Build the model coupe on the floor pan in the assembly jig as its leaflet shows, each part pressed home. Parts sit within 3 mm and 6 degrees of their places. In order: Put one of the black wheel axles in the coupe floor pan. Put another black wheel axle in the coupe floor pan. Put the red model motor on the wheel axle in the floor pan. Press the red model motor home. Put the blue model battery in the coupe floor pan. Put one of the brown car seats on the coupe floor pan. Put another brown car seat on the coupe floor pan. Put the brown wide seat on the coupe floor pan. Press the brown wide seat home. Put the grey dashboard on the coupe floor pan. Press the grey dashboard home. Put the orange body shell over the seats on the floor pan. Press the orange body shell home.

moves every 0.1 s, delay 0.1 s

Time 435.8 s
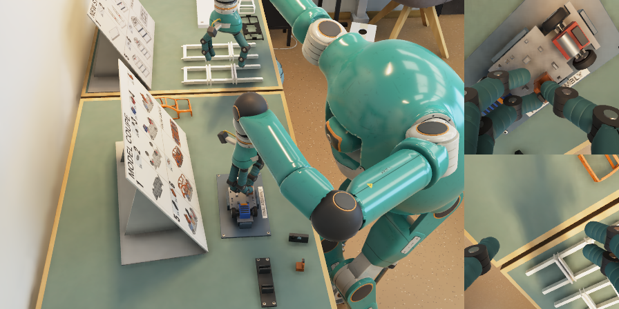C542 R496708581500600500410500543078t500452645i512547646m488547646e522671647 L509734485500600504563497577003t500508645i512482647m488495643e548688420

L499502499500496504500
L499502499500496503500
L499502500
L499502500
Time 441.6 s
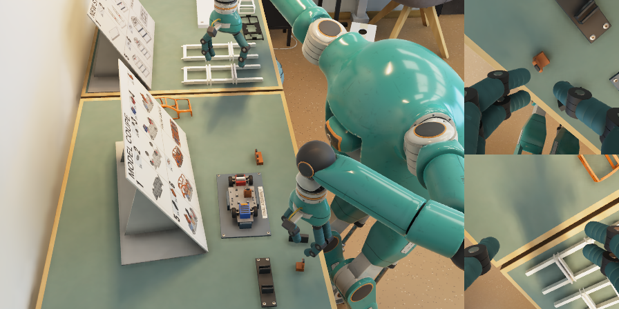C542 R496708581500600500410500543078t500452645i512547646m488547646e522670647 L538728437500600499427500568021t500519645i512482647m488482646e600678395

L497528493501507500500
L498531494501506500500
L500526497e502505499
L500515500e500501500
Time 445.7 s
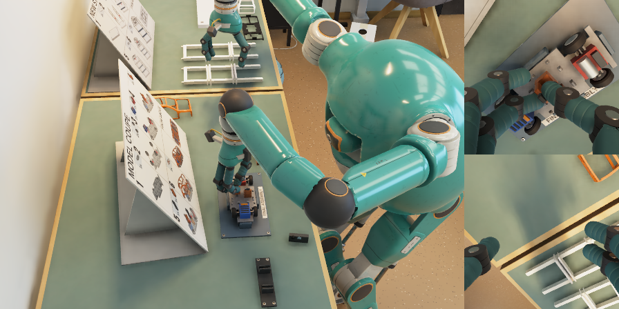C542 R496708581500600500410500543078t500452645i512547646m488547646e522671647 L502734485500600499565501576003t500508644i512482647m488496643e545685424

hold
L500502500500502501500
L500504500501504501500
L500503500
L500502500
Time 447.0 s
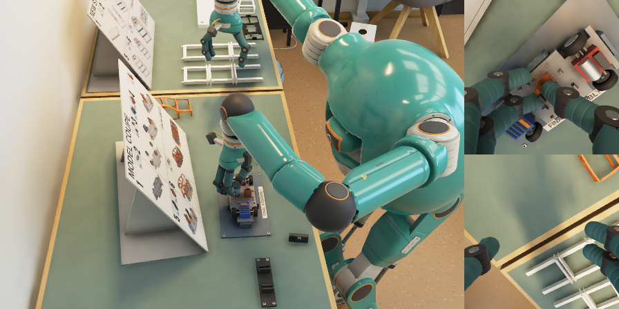C542 R496708581500600500410500543078t500452645i512547646m488547646e522671647 L502736485498600500567501574003t500509644i512482647m488495644e545686423

Lt500496502m500508498
L500507499t500496500m500512495
L500511499m500514493
L500514499
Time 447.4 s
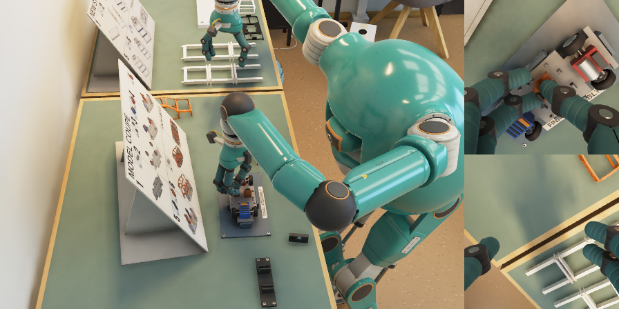C542 R496708581500600500410500543078t500452645i512547646m488547646e522671647 L502736485498600500567501574002t500507646i512482647m488494645e545686423

L500516499t500501497m500506496
L500516498t500501496m500508495
Lt500502495m500511493
L500509499m500513493
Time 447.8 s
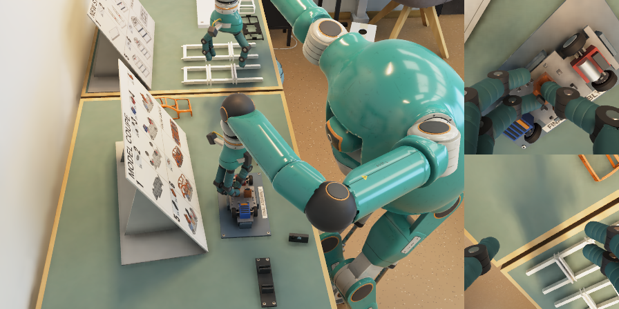C542 R496708581500600500410500543078t500452645i512547646m488547646e522671647 L502737485498600500567501574003t500508643i512482647m488495643e545687423

L500503499t500498501m500515494
L500501500t500497503m500514496
hold
hold
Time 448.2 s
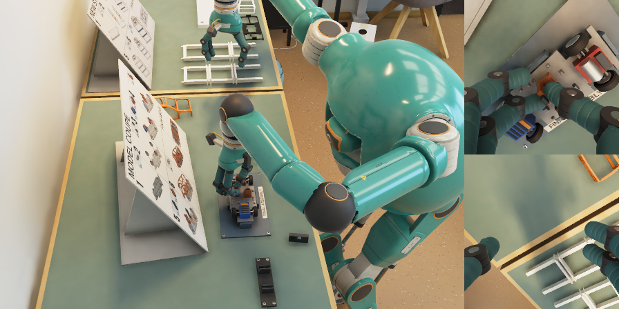C542 R496708581500600500410500543078t500452645i512547646m488547646e522671647 L502737485499600500567501574004t500511644i512482647m488498643e545687423

Lm500500499
Lt500506500m500490502
Lt500511499m500485502
Lt500516499m500484503
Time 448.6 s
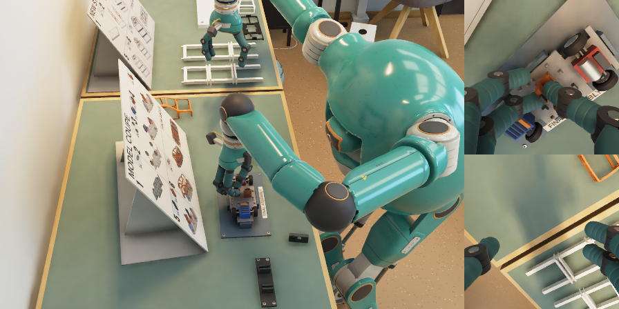C542 R496708581500600500410500543078t500452645i512547646m488547646e522671647 L502736485499600500567501574006t500511644i512482647m488493644e545687423

Lt500515500m500487502
Lt500502501m500497501
Lt500495502m500502500
Lt500492502
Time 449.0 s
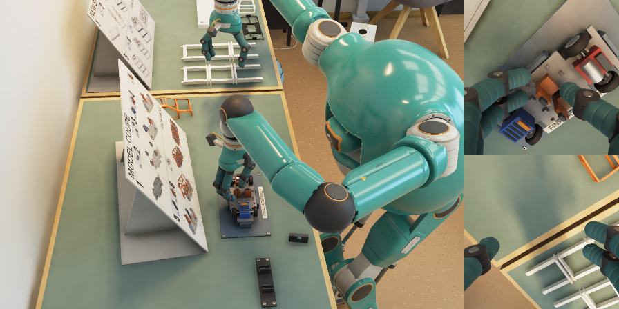C542 R496708581500600500410500543078t500452645i512547646m488547646e522671647 L502737485499600500567501574026t500524644i512482647m488480647e545687423

hold
hold
hold
hold
L501499500500498500500
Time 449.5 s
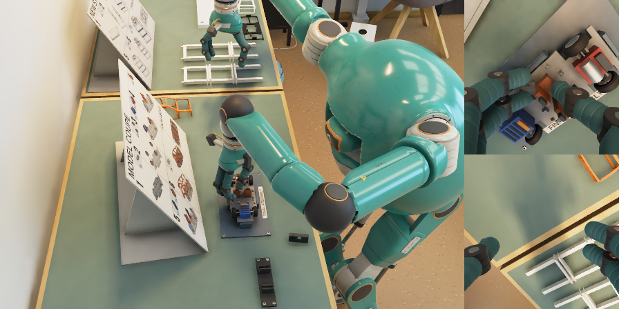C542 R496708581500600500410500543078t500452645i512547646m488547646e522671647 L502737485499600500567501574018t500518646i512482647m488483646e545687423

L501498500500496499500
L501498500500496499500
L501498501500496499500
hold
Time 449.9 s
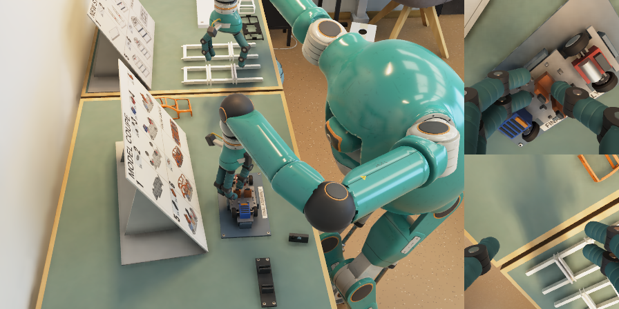C542 R496708581500600500410500543078t500452645i512547646m488547646e522671647 L502737485500600500563500577018t500517646i512482647m488483646e545687423

hold
hold
Lt500490499m500514497
hold
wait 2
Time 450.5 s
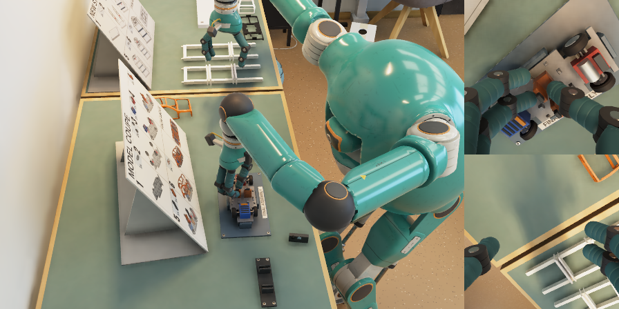C542 R496708581500600500410500543078t500452645i512547646m488547646e522671647 L502736485500600500562500578007t500511645i512482647m488492645e545686424

Lt500495499m500508497
Lt500493498m500511494
Lt500491497m500514492
Lt500490497m500516491
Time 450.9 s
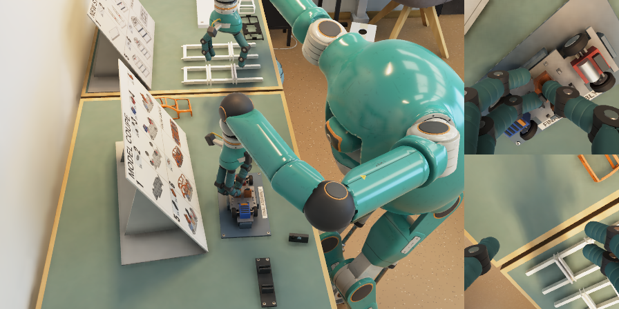C542 R496708581500600500410500543078t500452645i512547646m488547646e522671647 L502736485500600500562500578004t500509645i512482647m488494645e545686424

Lt500489495m500517489
Lt500489494m500519488
hold
hold
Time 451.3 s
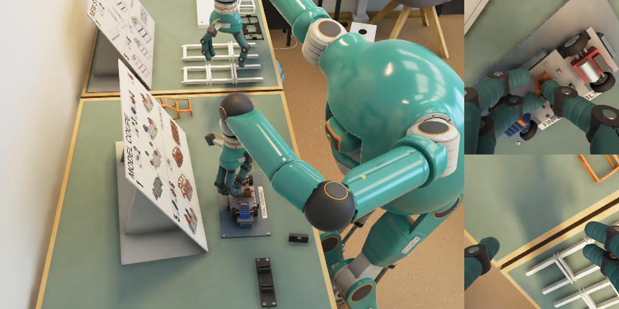C542 R496708581500600500410500543078t500452645i512547646m488547646e522671647 L502736485500600500562500578003t500508645i512482647m488495644e545686424

L500504500
L500508500
L500510500t500499500m500503500
L500512501m500505499
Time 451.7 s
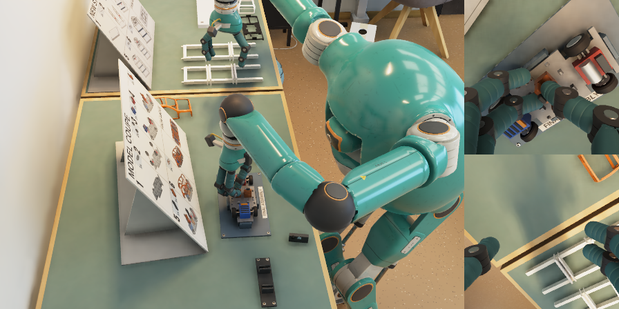C542 R496708580500600500410500543078t500452645i512547646m488547646e522670647 L502737485500600500562500578002t500508644i512482647m488495643e545687423

L500512501t500499501m500507499
L500510500m500510498
L500504500t500499502m500513496
L500498500t500500502m500516494
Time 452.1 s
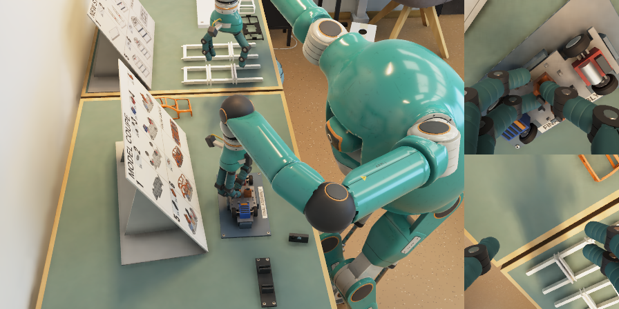C542 R496708581500600500410500543078t500452645i512547646m488547646e522670647 L502738485500600500562500578002t500507644i512482647m488494645e545687423

L500498500
Lt500498498m500503497
Lt500496495m500503495
Lt500494493m500501496
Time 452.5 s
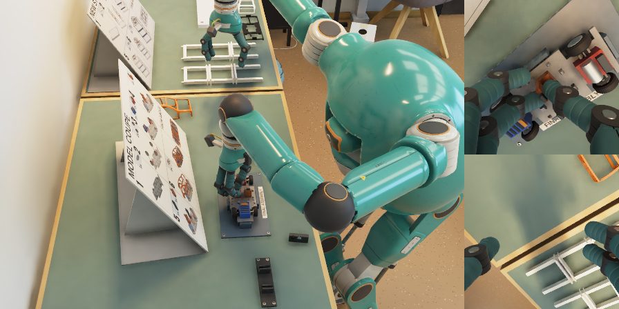C542 R496708580500600500410500543078t500452645i512547646m488547646e522671647 L502737485500600500562500578004t500509646i512482647m488495645e545687423

L500500501t500493493m500504495
Lt500492495m500507494
Lt500498497m500500498
Lt500505498m500488500
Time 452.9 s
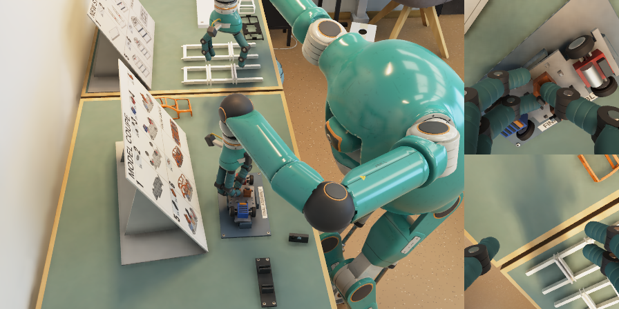C542 R496708581500600500410500543078t500452645i512547646m488547646e522671647 L502737485500600500562500578003t500507642i512482647m488493642e545687424

Lt500510499m500486501
Lt500514500m500485502
Lt500508503m500493503
Lt500502504m500500503
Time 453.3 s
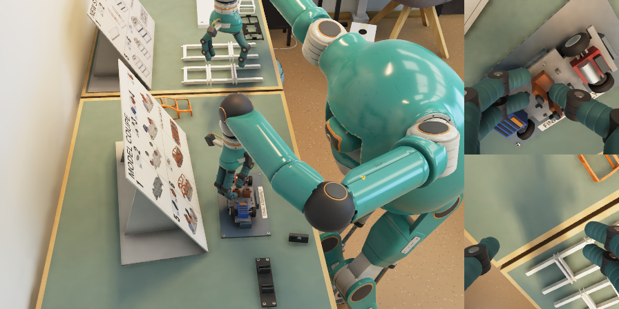C542 R496708581500600500410500543078t500452645i512547646m488547646e522671647 L502737485500600500562500578020t500518641i512482647m488480643e545687424

Lm500504503
Lt500498502m500505501
Lt500499501m500504501
hold
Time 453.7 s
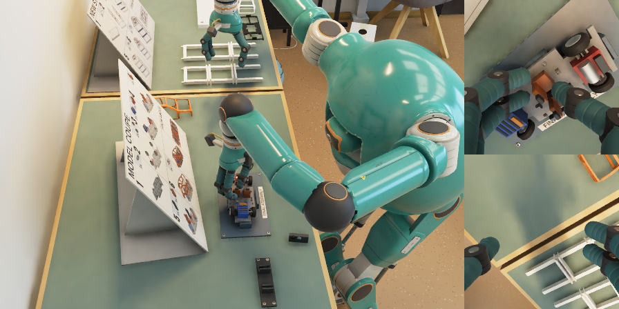C542 R496708581500600500410500543078t500452645i512547646m488547646e522671647 L502737485500600500562500578018t500518645i512482647m488483646e545687424

Lt500500501
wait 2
L502500500
L504500500
L504500500
L503500500
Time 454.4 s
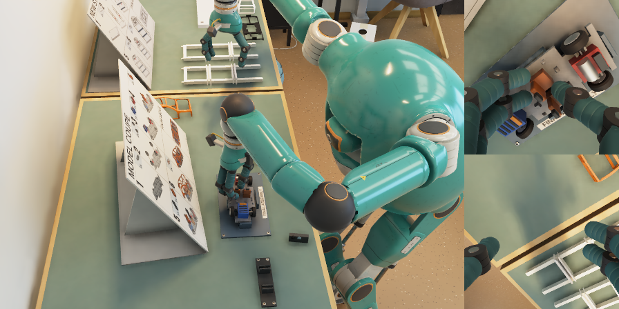C542 R496708581500600500410500543078t500452645i512547646m488547646e522671647 L503737485500600500562500578018t500518646i512482647m488484647e545687423

L503501500
L503501501
hold
L500500500
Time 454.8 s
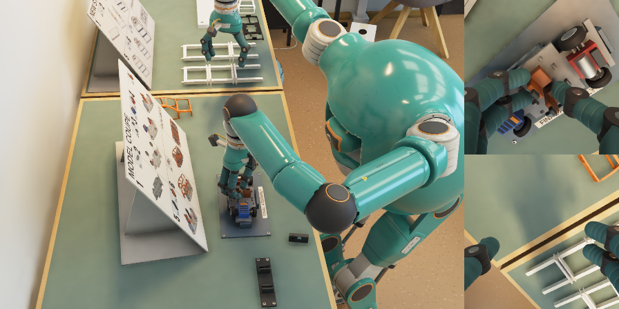C542 R496708581500600500410500543078t500452645i512547646m488547646e522671647 L504737485500600500562500578018t500518646i512482647m488484647e546687423

L497499500
L496499499
L497499500
hold
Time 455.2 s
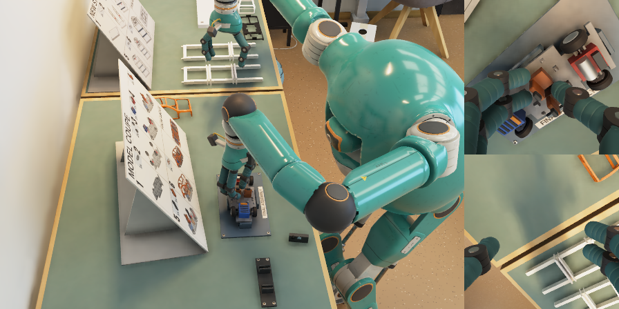C542 R496708581500600500410500543078t500452645i512547646m488547646e522671647 L503737485500600500562500578018t500518646i512482647m488484647e545687423

hold
hold
L502501499
L504501499
L505501500
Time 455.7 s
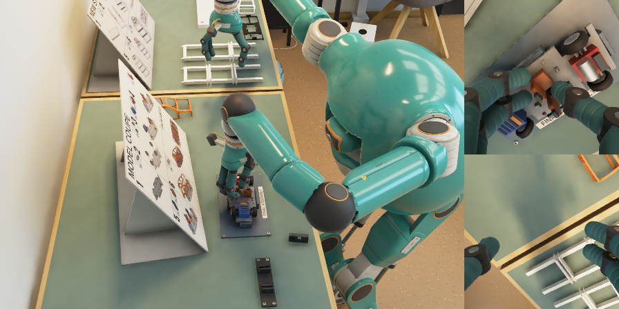C542 R496708581500600500410500543078t500452645i512547646m488547646e522671647 L504737485500600500562500578018t500518646i512482647m488484647e545687423

L504501501
hold
L500500500
L498499500
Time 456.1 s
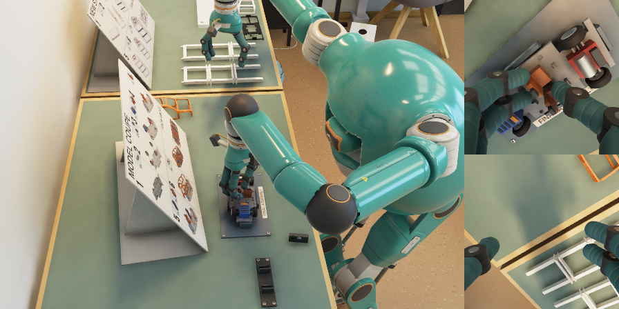C542 R496708581500600500410500543078t500452645i512547646m488547646e522671647 L505737485500600500562500578018t500518646i512481647m488484647e546687422

L496499500
L496499500
hold
hold
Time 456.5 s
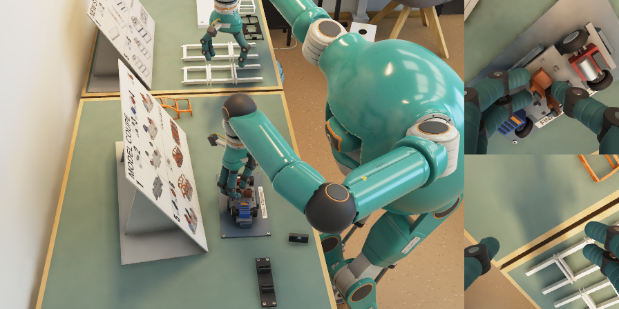C542 R496708581500600500410500543078t500452645i512547646m488547646e522671647 L504737485500600500562500578018t500518646i512481647m488484647e545687423

hold
L498500498
L496501497
L497502498
L499503500
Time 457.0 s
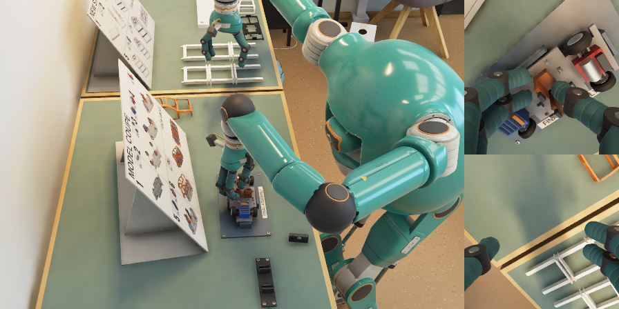C542 R496708581500600500410500543078t500452645i512547646m488547646e522671647 L503737484500600500562500578018t500518646i512481647m488484647e545687423

L500504500
L500504500
hold
hold
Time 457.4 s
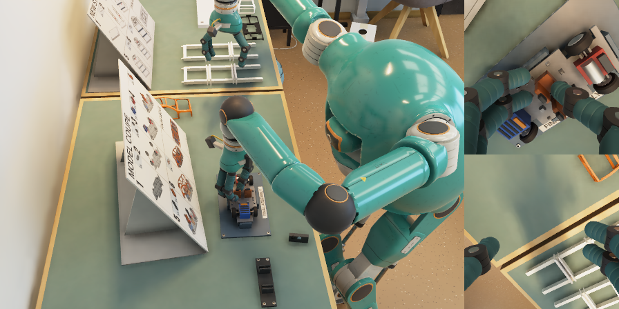C542 R496708581500600500410500543078t500452645i512547646m488547646e522671647 L503738485500600500562500578017t500517645i512481647m488484647e545688423

L500498500
L500495500t500501501e501493500
hold
L500498500
hold
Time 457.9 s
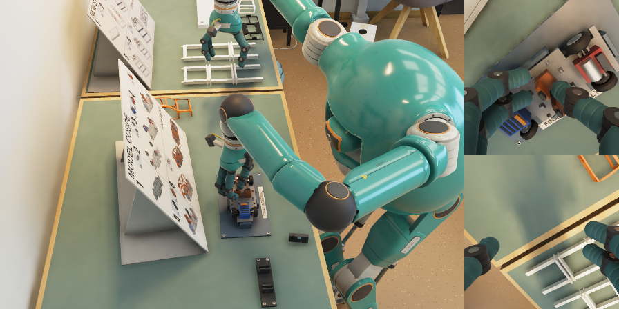C542 R496708581500600500410500543078t500452645i512547646m488547646e522670647 L502737485500600500562500578018t500518646i512481647m488484647e545686423

Lt500499499
R501501498500501500500t500505500i500495500m500495500 L500498500t500503499i500498499m500496500
R506506486501509500500t500506500i500494500 L500488500t500512500i500490500m500488500
R511513472503517501500m500495500 L501478499500499500500t500520500i500482500m500480500
R516521458503525501500t500505500i500495500m500495500 L504475496500496500500t500518500i500482500m500481500
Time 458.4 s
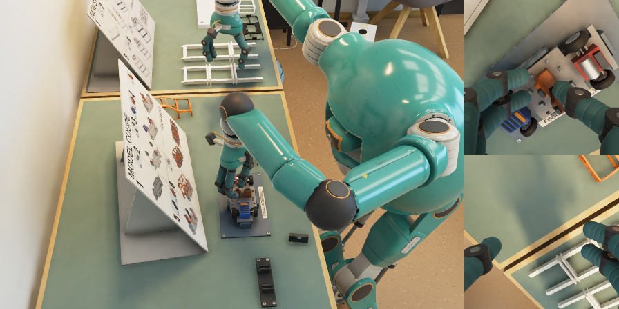C542 R497709578500600500413500549072t500455645i512544646m488544646e520670646 L503734485500600500562500578024t500521645i512480647m488481647e545685423

R520528448503532501500t500501500i500499500m500499500e456497456 L508475492500492500500
R522530444503535502500t500508500i500494500m500494500e456493447 L517482483500483500500
R522529443502536503500t500501500i500499500m500499500e459494438 L528493472500472500500t500502500
R523527442501537503500t500511499i500491500m500491500e463499431 L536497465500464500500
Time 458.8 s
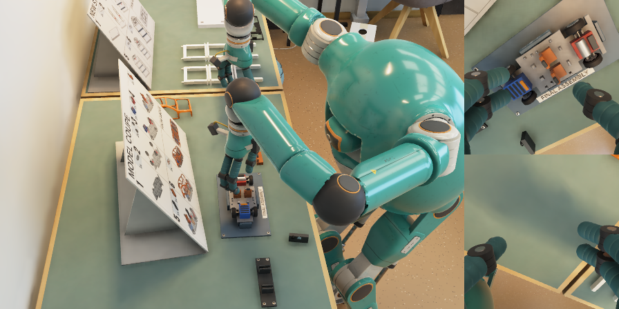C542 R505720557499600506442494581064t500459645i512540646m488540646e501669627 L507724481500600500550500586059t500538646i512463647m488463647e550679420

R525520439500538503500t500499500i500499500m500499500e471497426 L542494460500458500500
R524513443499536502500e482494432 L545489456500455500500
R519505455499529502500 L546484455501454499500
R512501472499519501500 L546480456501454499500
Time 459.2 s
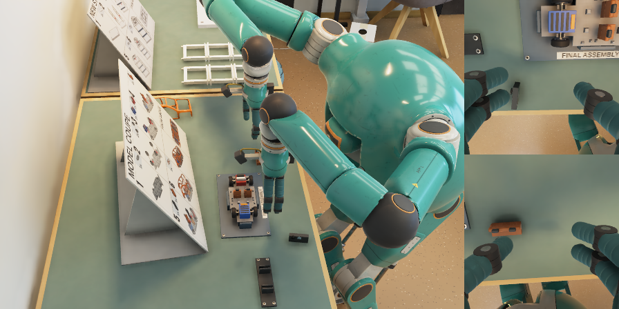C542 R515729531499600509493491599056t500463645i512536646m488536646e488668596 L524721463499600500491500600060t500539646i512462647m488462647e571676405

R505500488499509500500 L546479457500454499500
R501500498499502500500 L545479457500454499500
L544480457500455499500
L540484461500460499500
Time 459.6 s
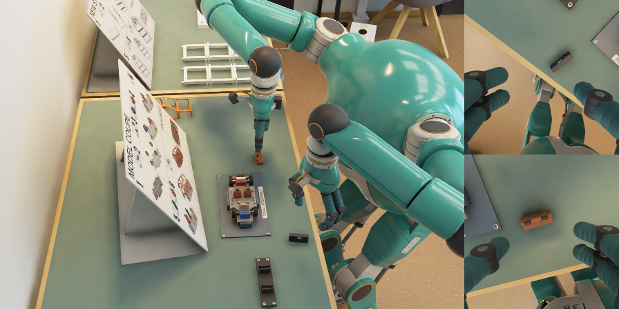C542 R519730524499600508511492599059t500461645i512537646m488537646e488666587 L544712443499600500429499570060t500539646i512462647m488462647e602671397

L530489470500469499500
R499500500 L518494481500480499500
L508497491499491499500
hold
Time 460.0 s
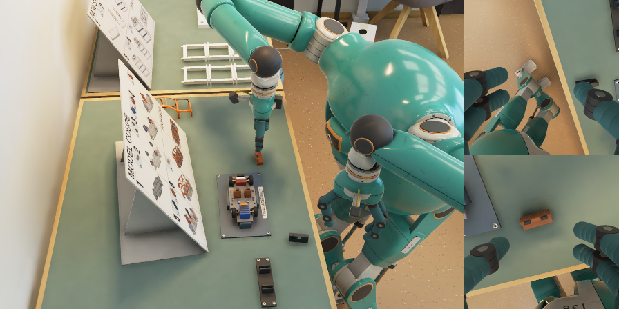C542 R519730524499600508511492599059t500461645i512537646m488537646e488667587 L558707430499600501404499529060t500539646i512462647m488462647e624671399

hold
hold
R501516498
R501531497
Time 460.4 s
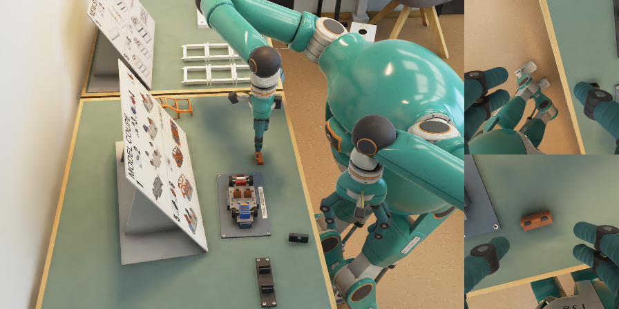C542 R519730524499600508511492599059t500461645i512537646m488537646e488667587 L559707429499600500404500527060t500539646i512462647m488462647e624671399

R500534498
R500528499
R500516500
R500505500
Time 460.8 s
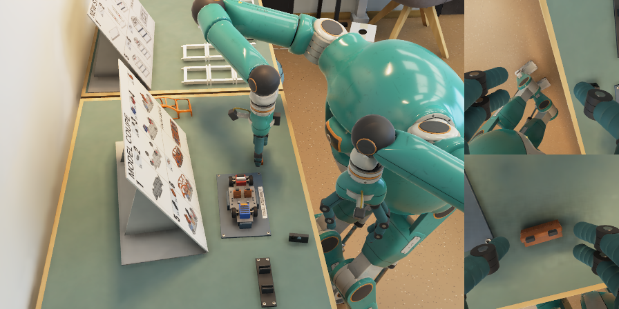C542 R519743523499600508510492599059t500461645i512537646m488537646e485674584 L559707429500600500404500527060t500539646i512462647m488462647e624671399

hold
hold
Rt500511500i500486500m500509500
hold
Rt500510500
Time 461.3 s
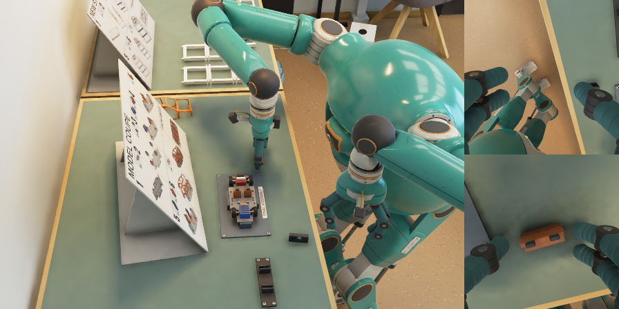C542 R519744523499600508511492599057t500463645i512535646m488538646e485675584 L559707429499600500404500527060t500539646i512462647m488462647e624671399

hold
Rt500504500i500495500
Rt500506500i500492500
Rt500508499i500490499
Rt500509499i500488498
Rt500510498i500486496
